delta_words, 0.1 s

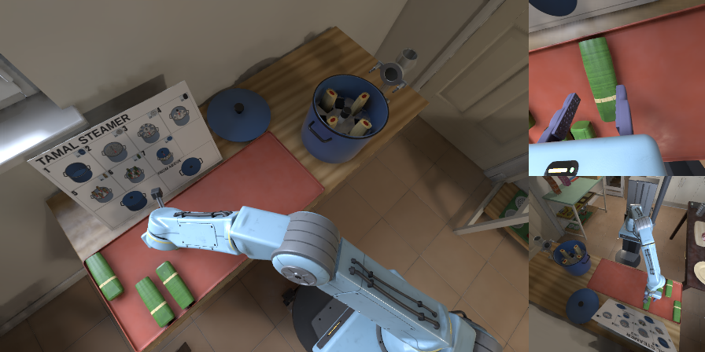R -214 771 148, -22 94 26, 76 0 65, 56. Base. Camera 1655, 8 93 37, 100 -8 0

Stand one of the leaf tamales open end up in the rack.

R left 2 down 9 away 2 B500500500
